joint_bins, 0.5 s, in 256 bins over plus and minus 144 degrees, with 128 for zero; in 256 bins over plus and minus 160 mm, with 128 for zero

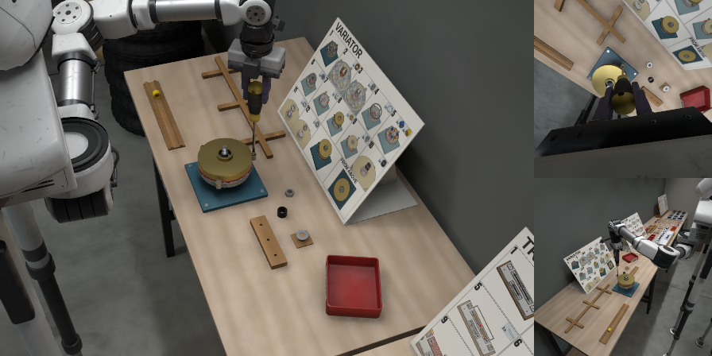R joints -84 104 76 107 73 99 101, 645 214 1086, 0 1 -100, 79 -61 0, 31. Torso joints 669. Base. Camera 248 -831 1982, 26 64 -72, 93 -36 3

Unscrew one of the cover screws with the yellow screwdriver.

126 133 131 129 124 123 74 1 128 128 128 128
